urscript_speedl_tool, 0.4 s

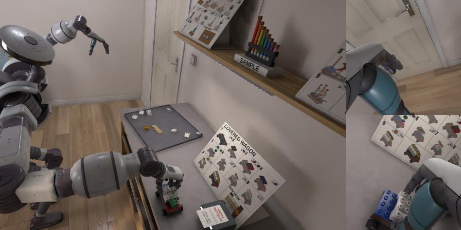R 72 783 615, 1 100 0, 93 -1 36, 37, tips 22 20 153, 22 97 155, 8 56 79. L -548 537 1705, 0 100 0, -78 0 -62, 119, tips 21 14 152, 30 -130 154, 6 -130 154. Camera 866, 6 53 84, 99 -11 0

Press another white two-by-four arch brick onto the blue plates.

speedl(in_tool([0.000, 0.000, -0.003, 0.00, 0.00, 0.00]), a=5) # right
rq_move(209) # right
set_thumb([0.000, 0.000, 0.000]) # right
set_index([0.000, 0.000, 0.000]) # right
set_middle([0.000, 0.000, 0.000]) # right
speedl(in_tool([0.000, 0.000, 0.000, 0.00, 0.00, 0.00]), a=5) # left
rq_move(0) # left
set_thumb([0.000, 0.000, 0.000]) # left
set_index([0.000, 0.000, 0.000]) # left
set_middle([0.000, 0.000, 0.000]) # left
